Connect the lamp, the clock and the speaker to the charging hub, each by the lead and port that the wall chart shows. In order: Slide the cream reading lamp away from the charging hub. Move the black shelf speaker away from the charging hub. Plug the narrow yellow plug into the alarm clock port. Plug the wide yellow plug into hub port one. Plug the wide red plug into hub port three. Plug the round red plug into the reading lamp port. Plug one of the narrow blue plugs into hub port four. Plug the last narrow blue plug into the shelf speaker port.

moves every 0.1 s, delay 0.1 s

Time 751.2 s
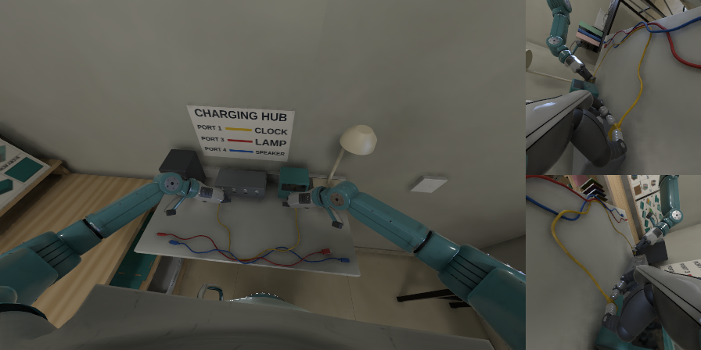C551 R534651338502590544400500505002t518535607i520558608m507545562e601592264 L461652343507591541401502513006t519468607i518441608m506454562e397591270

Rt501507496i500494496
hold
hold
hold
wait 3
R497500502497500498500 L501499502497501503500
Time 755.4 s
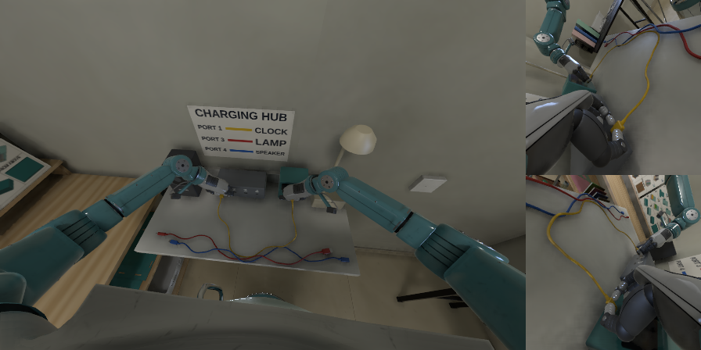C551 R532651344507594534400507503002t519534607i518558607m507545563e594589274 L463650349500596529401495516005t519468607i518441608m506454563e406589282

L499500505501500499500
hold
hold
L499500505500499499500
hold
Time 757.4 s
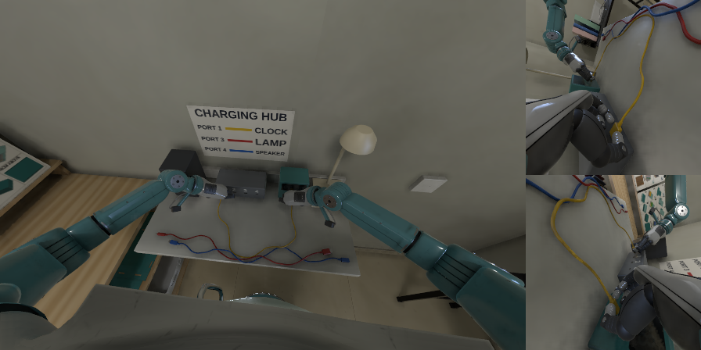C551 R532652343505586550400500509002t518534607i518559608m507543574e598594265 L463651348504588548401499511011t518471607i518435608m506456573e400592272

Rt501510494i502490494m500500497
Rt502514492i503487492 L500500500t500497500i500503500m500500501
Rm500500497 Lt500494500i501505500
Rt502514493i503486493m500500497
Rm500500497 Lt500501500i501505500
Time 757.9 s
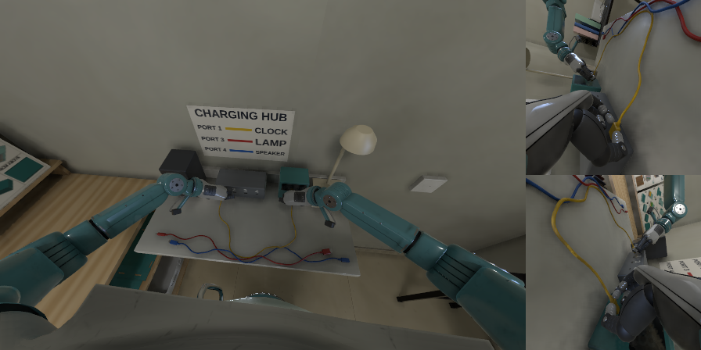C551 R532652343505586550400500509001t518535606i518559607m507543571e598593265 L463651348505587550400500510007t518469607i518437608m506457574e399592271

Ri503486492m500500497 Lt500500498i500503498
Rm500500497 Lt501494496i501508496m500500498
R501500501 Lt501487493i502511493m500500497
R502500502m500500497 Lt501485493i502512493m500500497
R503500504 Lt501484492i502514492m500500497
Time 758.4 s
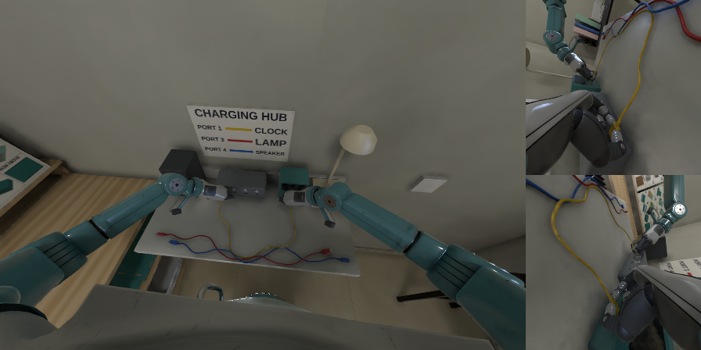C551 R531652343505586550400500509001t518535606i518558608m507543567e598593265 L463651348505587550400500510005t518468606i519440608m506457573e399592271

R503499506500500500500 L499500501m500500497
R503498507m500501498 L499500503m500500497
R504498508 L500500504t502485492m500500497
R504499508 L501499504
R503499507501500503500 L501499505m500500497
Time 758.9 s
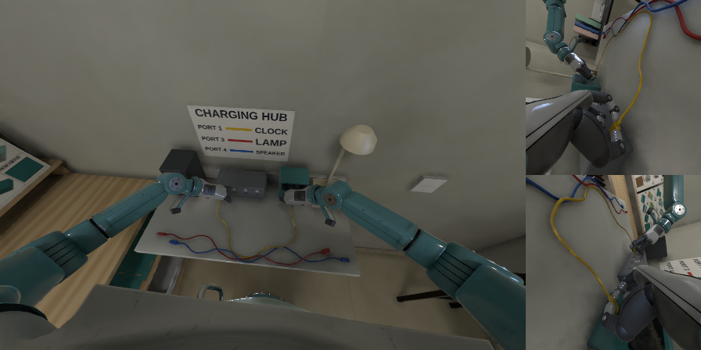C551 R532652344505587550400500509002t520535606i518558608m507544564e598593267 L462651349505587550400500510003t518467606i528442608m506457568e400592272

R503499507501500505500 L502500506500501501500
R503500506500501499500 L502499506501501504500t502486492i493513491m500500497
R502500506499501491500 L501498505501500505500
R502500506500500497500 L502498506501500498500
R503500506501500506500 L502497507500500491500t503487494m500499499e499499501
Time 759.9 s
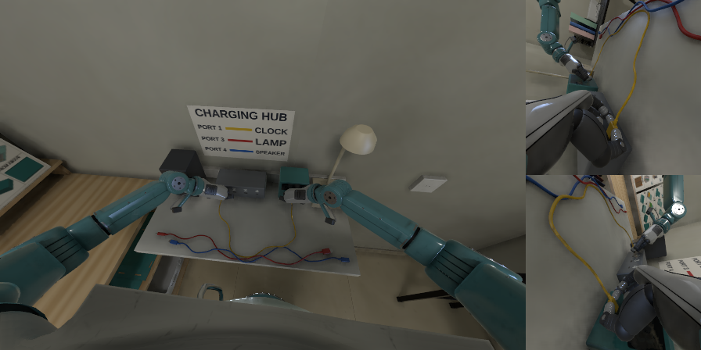C551 R532652345504587549400500508002t521535606i519558608m507544563e597593268 L462652349502587549401497511004t518467606i518440608m506456563e400591274

hold
hold
hold
hold
hold
R503498506501500501500 L501496508502499501500
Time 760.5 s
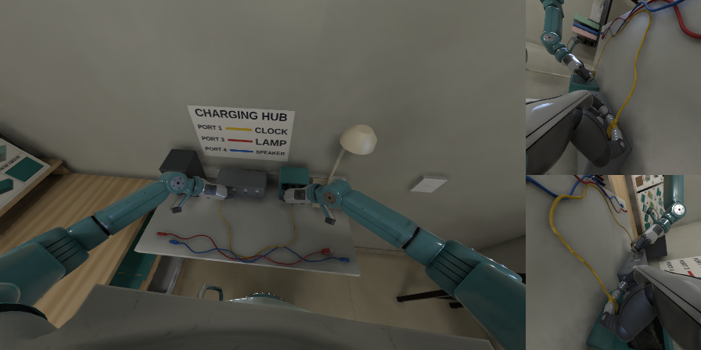C551 R532652345505587549400500509002t520535606i519558608m507545562e597593268 L462652349504587549401499511004t519467605i519440608m506456563e400591273

R504497505501500502500 L501496507502499503500
R504497505501501505500 L500496507501500505500
R503498505501501505500 L500496507501500505500
R502499506500500498500 L501496507501500497500
R502499506500500491500 L501497507500499490500
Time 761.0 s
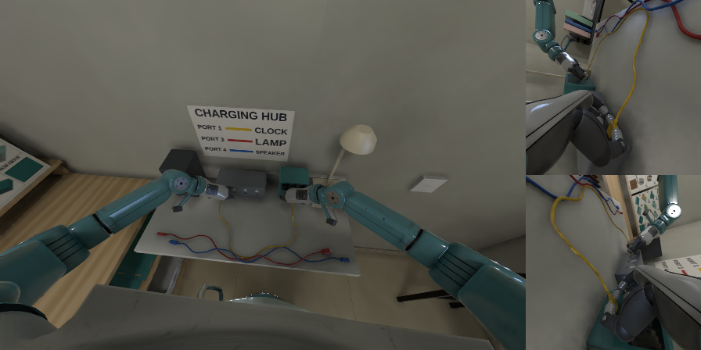C551 R532652345500587550400495508002t520535606i519559608m507545562e598593266 L462652349499587549401493511004t520467606i519440608m506456563e400591274

R502499506500501497500 L501497508501499496500
R502499506501501506500 L500496508502499505500
R503499506501500505500
R503498506500500499500 L500496507501499499500
hold
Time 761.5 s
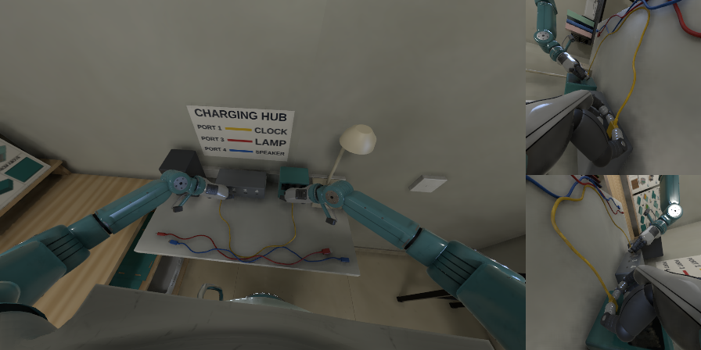C551 R532652345501587550400497508002t519535606i519559608m507545562e598592267 L462652349500587549401494511004t520467606i519441607m506456563e400591274

R502498506501501499500t499513493i503485490 L500496507501500498500
hold
hold
hold
hold
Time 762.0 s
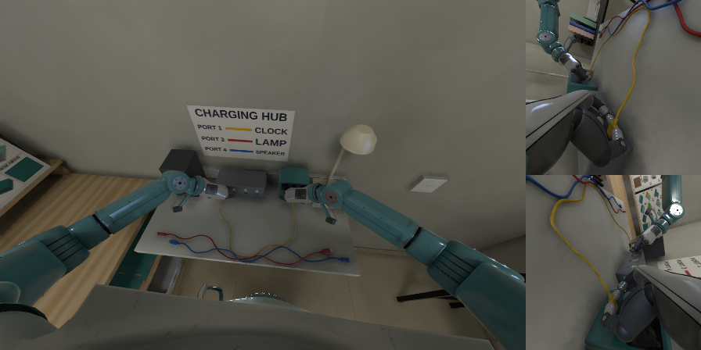C551 R532651345503587550400499508002t519535606i519559608m507545562e598592267 L463652349502587549401496511004t520467606i519441607m506456563e400591274

hold
R502499506 L500496507501499503500
R502499506500500502500 L500496507502499506500
R502499506501500505500e503496502 L499496507502500508500t500487494
R502499506501501505500 L499496508502500507500e501495508
R502500505500501498500 L500496507501499498500
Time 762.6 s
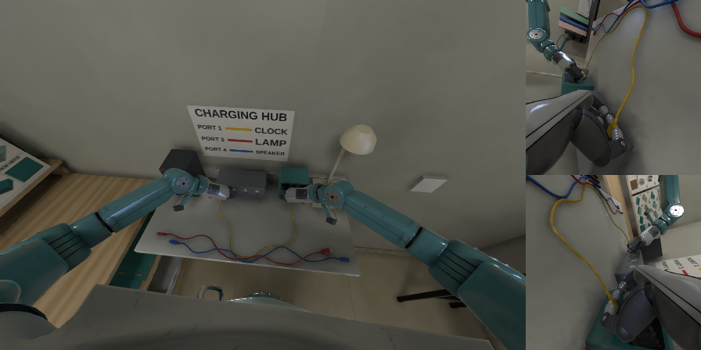C551 R532652345499587550400494508002t519535606i518559608m507545562e598592268 L462652349494586550401487511004t520467606i519441607m506456563e401591275

R501500506500500491500 L501496507500499491500
R501500506500500497500 L500497508501499496500
R502500506501501506500 L500496508502500505500
R503500506501501505500 L500496508501500504500
R503499506500500499500 L500495508501499499500
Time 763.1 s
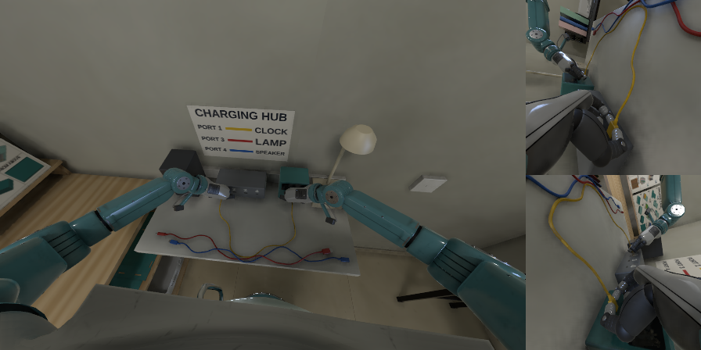C551 R532652346500587550400495509002t519535606i519558607m507545562e598592268 L462652350495586550401488511004t520467606i519441607m506456563e400590276

R502499506500500497500 L500496508501499497500
hold
hold
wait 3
R502499504 L501496507
R502499503t498510495i502489493 L501496505t500490496i502511494
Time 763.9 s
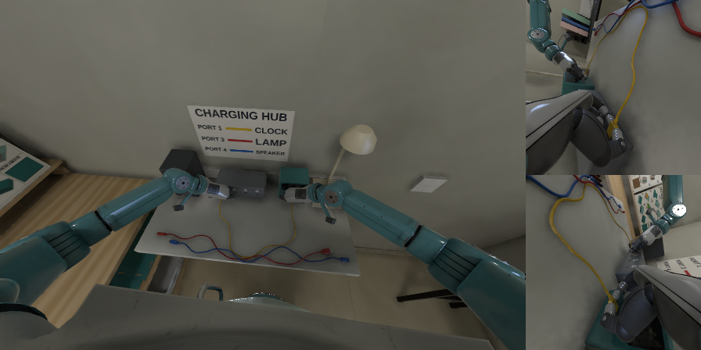C551 R532652345502587550400498508002t519534606i519558607m507545562e598591268 L463652350497587550401490511004t520467606i519441607m506456563e400590276

R501499502t500503499i501496498 L501497504t500497499i501504498
R501500501t500499500i500501500 L501497503t500501500i500499500
Rt500498500 Lt500501500
R501499501t500497501i500502500 L500498502t500502500i499498500
R500496499t500497501i500502500 L500499500500500497500t499503500i499498500
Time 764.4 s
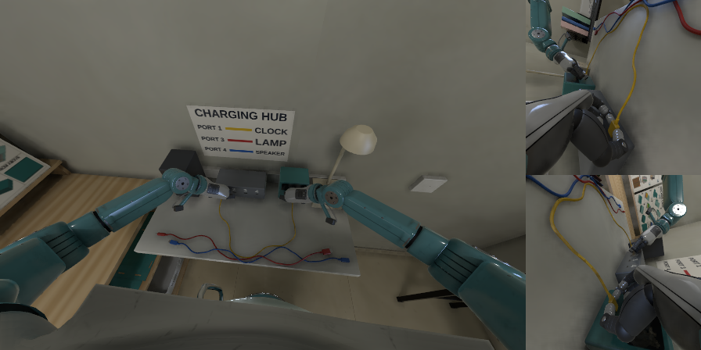C551 R532652345502586550400497509004t519533606i518560608m507545562e598591268 L462651350497586550401490510007t520469607i519439608m506456563e400590275

R500493497t500498500i500502500 L500499498500500495500t499503501i499497500
R499490495i500502499 L500500497499500493500t499502499
R500488493t499499499i499503500m500499504 L500500497499500494500t498496500i500503500m500501511
R500484489t499498500i499504500m500499506 L500500498499500496500t498494499i500505500
R500481486 Lt498495500
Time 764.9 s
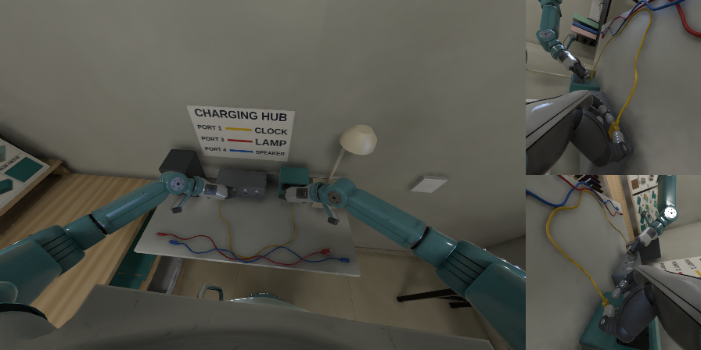C551 R532648343502586550400498509008t519531606i518563607m507545563e601591266 L463651349504587550401499510010t519471606i518437608m506456565e399590273

R500486490t499498500m500500506 Lt499501500i500505500
Rt499499500m500500506 Lt500498498i500503498
Lt501492495i502508495m500500498
Rm500499503 Lt502485492i503511492m500500497
L500500501i503513492m500500497
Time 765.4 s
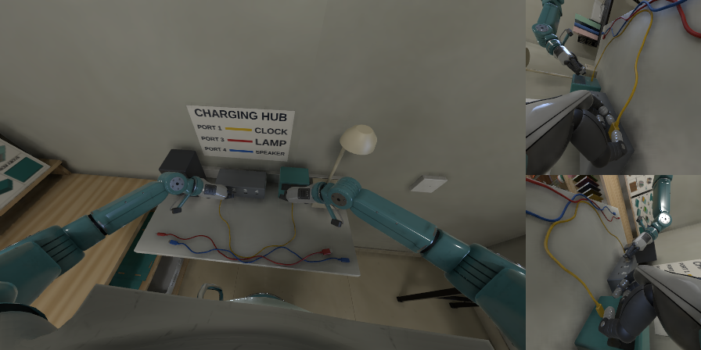C551 R532642339502587550400498509011t518529606i517566607m507544573e604590264 L463651348505587549401500510005t518469606i518441608m506457573e398590273

L500500502t501485493i502514492m500500497
L500499503i500515491m500500497
L501499504501500501500m500500497
L500498505501500504500m500500497
L499498506501500505500
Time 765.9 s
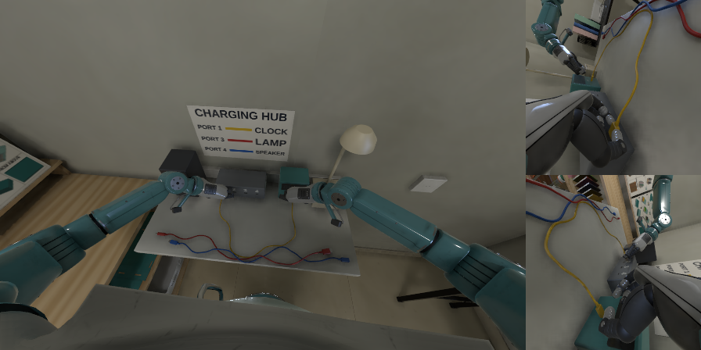C551 R532642339502586550400498509011t518529606i517566607m507543574e604590265 L463651349504587549401499510005t519468607i518440608m506457568e399590274

L499499506500500498500t501485492m500500497
L500500506500499491500
L499500506501499496500
L498499506502499506500m500499498e500495507
L498499507501499505500
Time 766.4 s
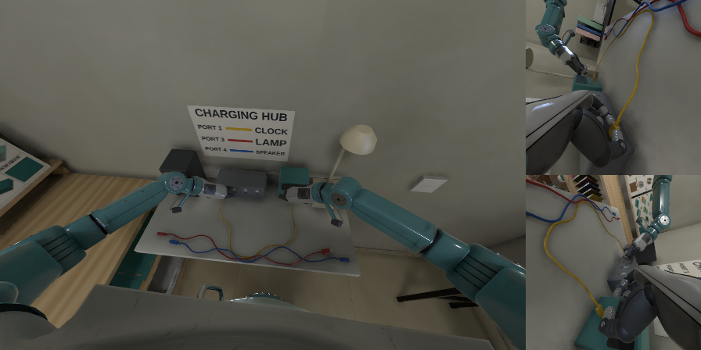C551 R532642339502586550400498509011t518529606i517566607m507543574e604590265 L463651349506587549401501511005t519468606i518440608m506457565e399590274

L498499507500499499500
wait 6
R500501501
hold
R499501501
hold
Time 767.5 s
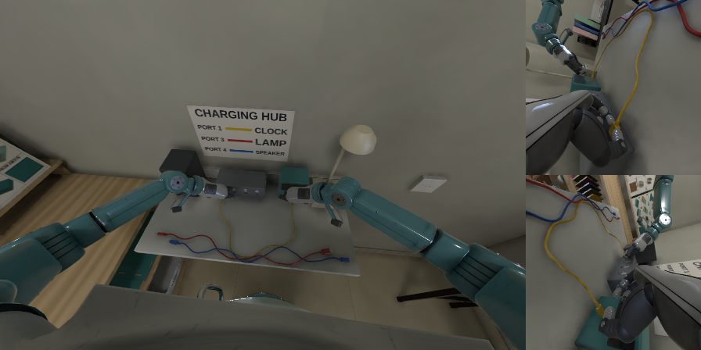C551 R532642340502586550400497509011t518529606i517566607m507543574e604590265 L463651349505587549401500511005t520468606i518440608m506456563e398589275

hold
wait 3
L498499507501499501500
L498499507501499502500
L498498507501500505500
L497498508501500506500
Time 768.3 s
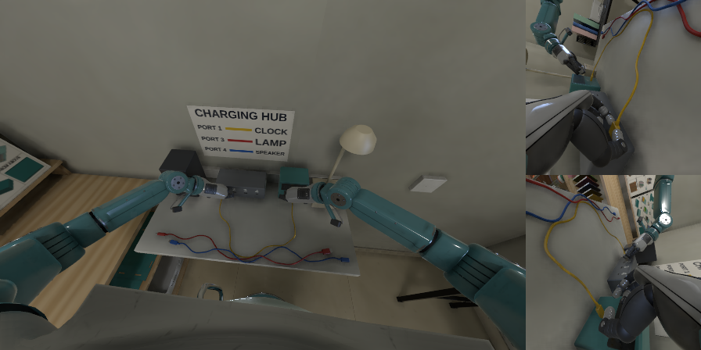C551 R532642340502586550400497509011t518529606i517566607m507543574e603590265 L463651349504587549401498510005t520468607i518440608m506456563e398589275

L498499507501499498500
L498500507500499491500t498485493m500499499
R500500501 L498500507501499497500
L498499507502499506500
L498499507501499505500
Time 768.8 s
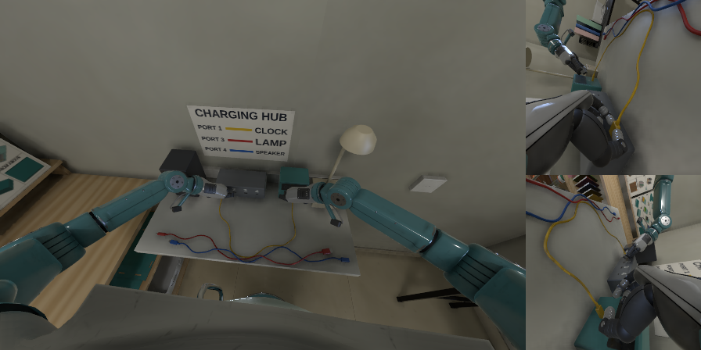C551 R532642340502586550400497509011t518529606i517566607m507543574e603590265 L463651350506587549401500511006t520468606i518440608m506455563e399589275

L498499507500499499500
hold
hold
hold
hold
hold
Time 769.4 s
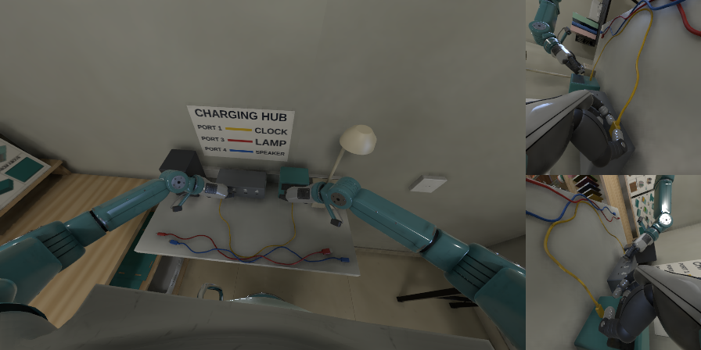C551 R532642340502586550400498509011t518529606i517566607m507543574e603590265 L463651349503587549401498511006t520468607i518440608m506455562e398589275

hold
L499498505
L499498503t498489494i502512493
L499499501t500496498i501504498
L499499500t500501500i500499500
Lt500502500
L500499500t500503501i500498500
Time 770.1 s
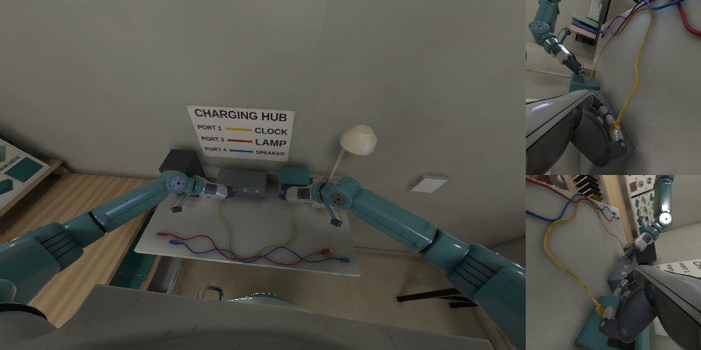C551 R532642339502586550400498509011t518529606i517566607m507543574e603590265 L462651349503587550401498510006t520468607i518440608m506455562e398589274

L500496499t500503501i500498500
L500493497t500502500
L500490495t499502499i499496499m500501503
L500488493t499500499m500502507
L499483490t498502500i499496500m500502508
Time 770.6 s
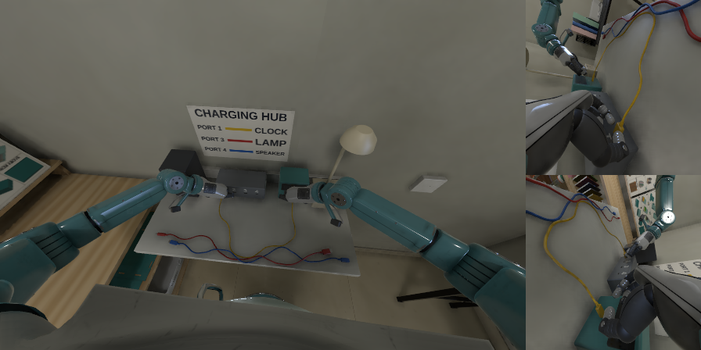C551 R532642339502586550400498509011t518529606i517566607m507543574e603590264 L463648348503587550401498510011t519472607i518437608m506455563e396587274

L499481487m500501507
L499487491m500500505
L500495497i500499500
Lm500500502
hold
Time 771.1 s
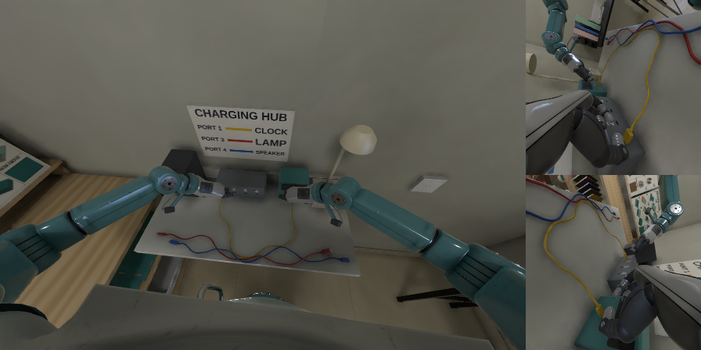C551 R532642339502586550400497509011t518529606i517566607m507543574e603590265 L462641344503587550401498510014t517474607i517433608m506457573e392584272

hold
R502501494500505500500 L494501496499495498500
R505502487499511500500t500499500 L486502492497489497500i500501500e488494489
R508502479499516500500 L477503487496481496500
R511501476499521501500i500501500 L471504484495476495500t500499500
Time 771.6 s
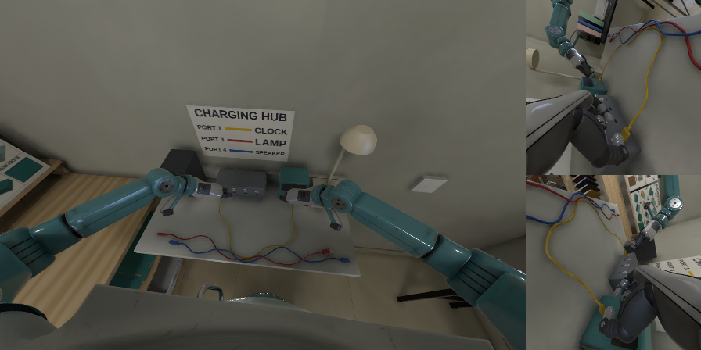C551 R533643337506587549401498516011t518528606i517566607m507543574e604592261 L459642342501588548400500502014t517474607i517432608m506457574e390583269

R514501475499523501500 L469503481494474494500
R515501475499524500500 L469502480493474494500t500499499
R515502474499524500500 L470502481493474494500
R515502473499524500500t500499500 L469502483494473494500i500501500
R515502473499523500500 L468502482494473495500
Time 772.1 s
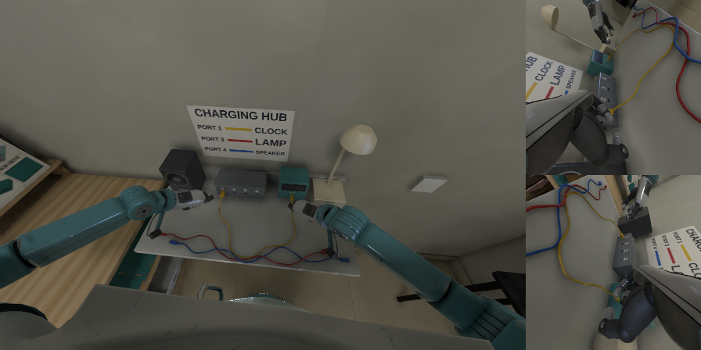C551 R541644323523588541416497554012t518528606i517567607m507543574e603601243 L443643332491593536410508458013t517473606i517433608m506457574e381579254

R515502474499523500500i500501500 L468503481493473495500
R514502475499524500500 L468503481493473494500
R513502476498524500500 L468503482493473494500e503505465
R513503475498523500500 L468503482494474495500t500499501
R513503474499523499500t500499500 L468504481494474495500t500500501
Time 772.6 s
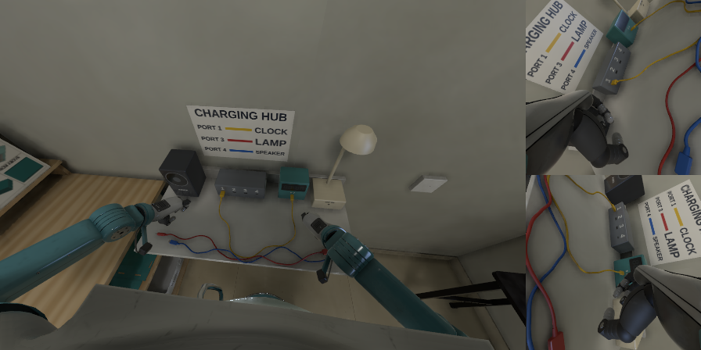C551 R549644309537589526446498584014t518527606i517568607m507543574e596607225 L426644322488597519442508419013t517473606i517434608m506457574e379579236

R513504474499523499500 L466503481493473495500t500498500i500503499
R512505476498522500500 L466503481493474495500t500499500i500501500
R509511483498516500500e488502486 L473510485495479496500
R505517489499509500500e494500491 L483518491496486497500
R502518495500504499500e497500495 L492520496498493499500
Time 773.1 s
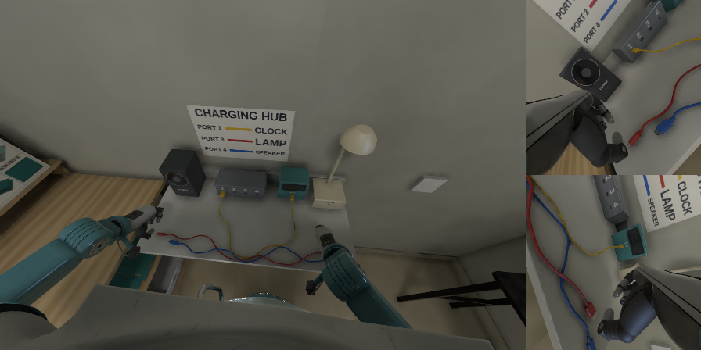C551 R556647296543590508481500598014t518526606i517568608m507543574e587610213 L410647312492600503483502401011t517472607i517435608m506457574e383581221

R500514499 L498516499
R499508500500500500500 L500509500
R500503500 L501503500500500500500
hold
hold
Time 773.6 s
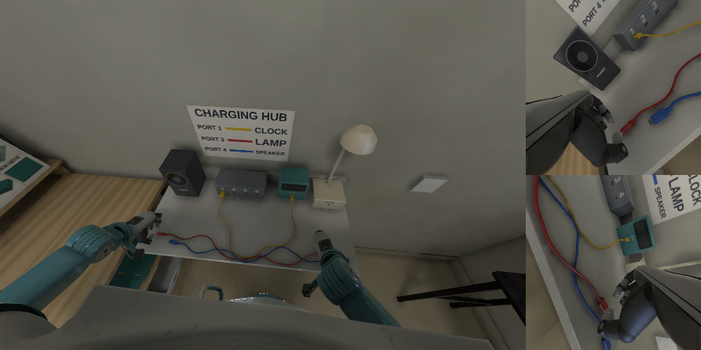C551 R557653295544590506485500599014t518526606i517568608m507543574e586610212 L408654311493600501490500401011t517472607i517435608m506457574e386585220

hold
hold
hold
R500499500
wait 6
R500502499 L502502501
R500505499 L505504501
R500509500 L508506500
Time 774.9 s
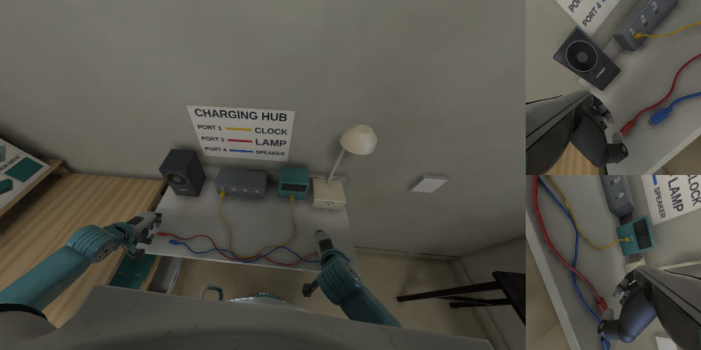C551 R557653295544590506485500599014t518526606i517568608m507543574e587610212 L408654311493600501490500401011t517472607i517435608m506457574e386585220

R500511500 L510507499
R500509500 L509508499
R500507501 L508509499
R500506501 L505510499
R500505501 L502509500
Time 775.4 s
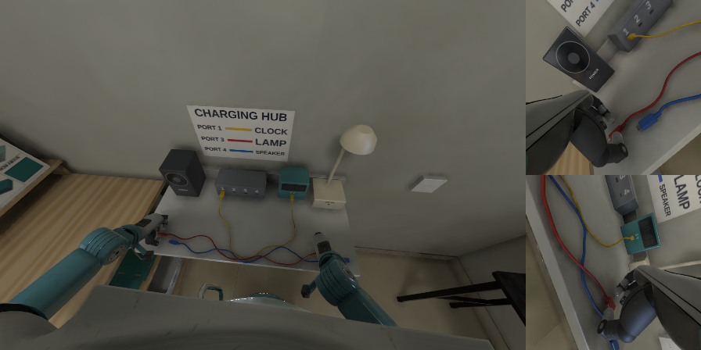C551 R557658295544590506485500599014t518526606i517568608m507543574e586610211 L412658310493600501490500401011t517472607i517435608m506457574e390589220

R500505500 L500507501
R500504500t500500501 L500505500
L501505500
Rt501502501i500497500 Lt500498500i500502501
Rt501504501i500495500 Lt500496500i500504501
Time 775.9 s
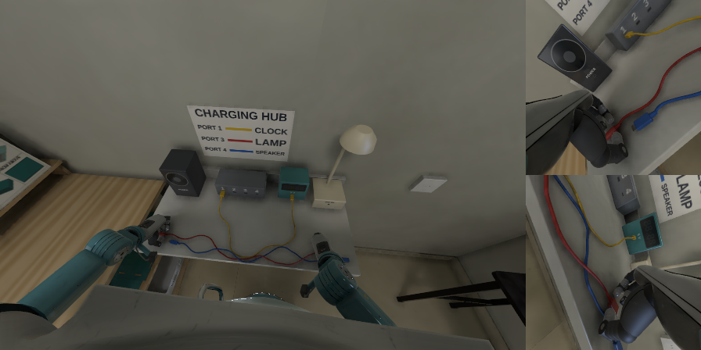C551 R556659295543590506485500599014t516526606i517568608m507543574e586610212 L413660311493600502490501401011t517472606i518436607m506457574e391591221

Rt501503501
Rt501499501i501495500 Lt500496500i500504501
Ri500495500 Li500504501
Ri500495500 Li500504501
Ri500495500 Lt501498501i501504501
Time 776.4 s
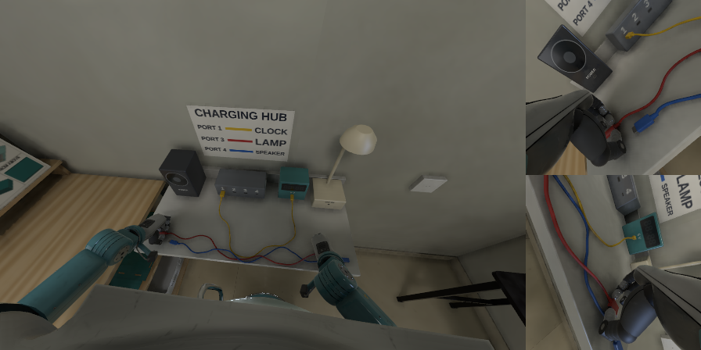C551 R556659295543590506485500599010t516526606i518560608m507543574e586610212 L413660312493600502490501401003t517467606i518440607m506457574e391591221

Ri500495500 Lt501497501i501504501
Ri501495500 Li500504501
Ri500499500 Lt501500499i499500500
Rt501503500i500498499 Lt501499498i500502498m500500499
Rt501505499i500496497m500500497 Lt501496497i501504497m500500497
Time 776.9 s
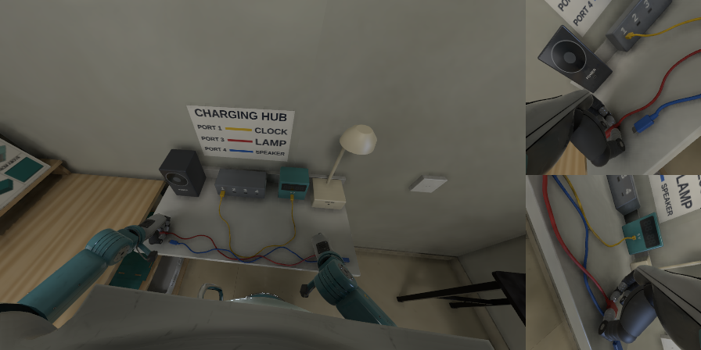C551 R556659295543590506485500599008t516526606i519556608m507543574e586610212 L413660311494600502490501401000t517465606i519443607m506457574e391591221

Rt501506499i501495497
Rt501506499i501494497m500500497 L499504498m500500497
Rt502505498m500500497 Li500504500m500500497
Rt502505498i502491496m500500497 Lm500500497
Rm500500497 Lm500500497
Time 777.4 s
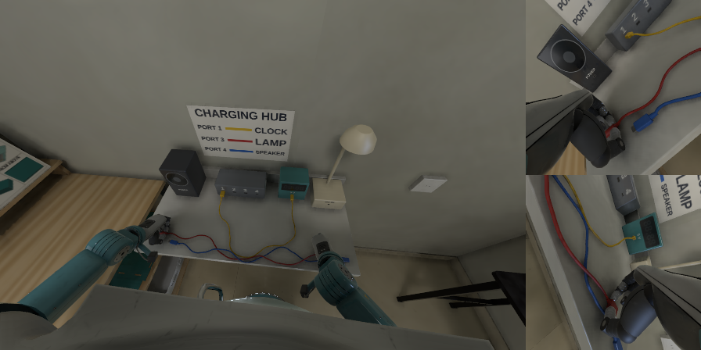C551 R556659295543590506485500599005t516530607i518558609m507543570e586610212 L413660311494600502490501401000t518465605i519443606m506457569e391591221

Rm500500497
Lt500495498i501504499m500500497
R501505501t501505497i501490495m500500497
hold
Lm500499498
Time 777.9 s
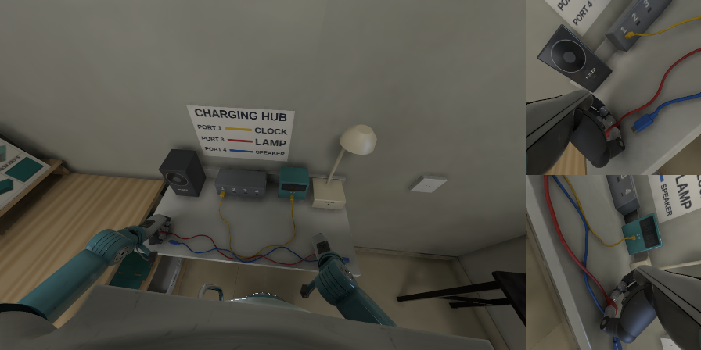C551 R556659295543590507485500599005t517531607i519558609m507543565e586610212 L413660311494600502490501401000t518464605i519443606m507457565e391591221

Rm500501498
hold
Li500505499m500499499
hold
hold
hold
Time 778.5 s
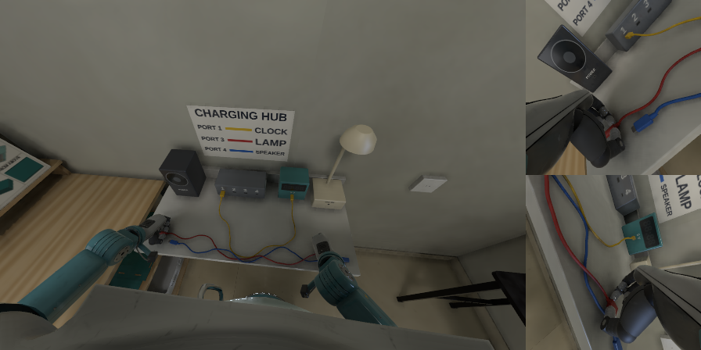C551 R556659295543590507485500599005t517531607i518558609m507544563e586610212 L413660311494600502490501401000t517464605i519444607m507455563e391591221

Rt501504497i501491495
Rt501501499i500499497m500500504
Rt501497499i500507498m499499509
Rt501495500i499510498m499500508
Rt501494501i499510499m500500506
Rt501495501i499505500
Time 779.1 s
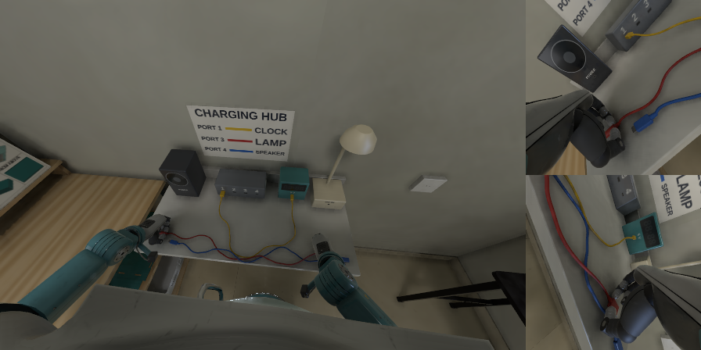C551 R556659295543590506485500599009t516529605i518564607m506543570e586610212 L413660311494600502490501401000t517465605i519444607m507455563e391591221

Rt502495501m500500503
Rt502496502
R501500499i500499500
R501496499t502496503
R501490499
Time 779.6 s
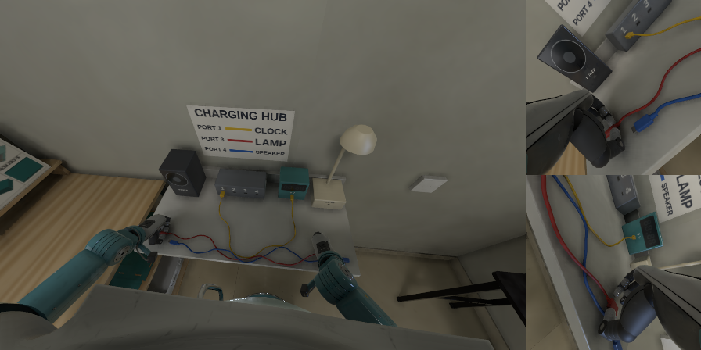C551 R556659296543590506485500599015t517526605i517569607m506544574e586610212 L413660311494600502490501401000t517465605i519444606m507455563e391591221

R500483500t500499501
R499481500t499502499
R499484500
R499490500t499502499
hold
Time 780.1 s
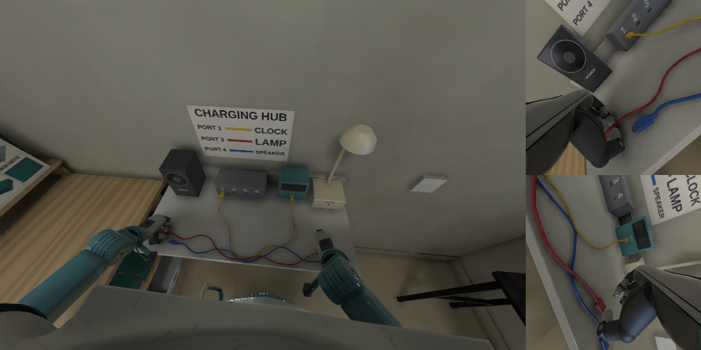C551 R557651295543590507485500599016t518524607i517568607m506544574e586610212 L413660311494600502490501401000t517465605i519444607m507455563e391591221

hold
hold
R499505500
R499509500
R500507500
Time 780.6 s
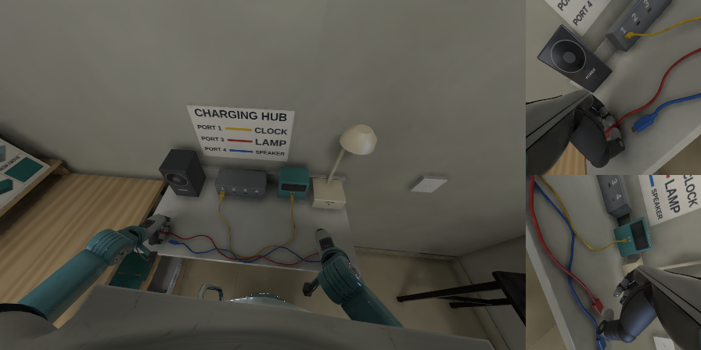C551 R556651295544590507485500599016t517525606i517568607m506544574e586610212 L413660311494600502490501401000t517465605i519444607m507455563e391591221

R500503500
hold
hold
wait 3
R499503500
R499506500
